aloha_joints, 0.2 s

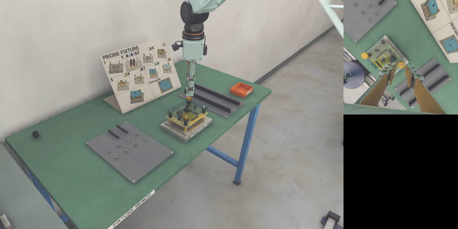R joints 17 47 81 0 52 121, 895 -261 155, 1 0 -100, 67 -74 1, 34. Torso joints 155. Base. Camera 277 534 710, 55 -60 -57, -73 -68 1
[0.292, 0.812, 1.421, -0.001, 0.902, 2.116, 0.19, 0.155, 0.000, 0.000, 0.000]

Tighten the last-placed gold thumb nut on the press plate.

[0.292, 0.756, 1.456, -0.001, 0.923, 2.116, 0.42, 0.155, 0.000, 0.000, 0.000]
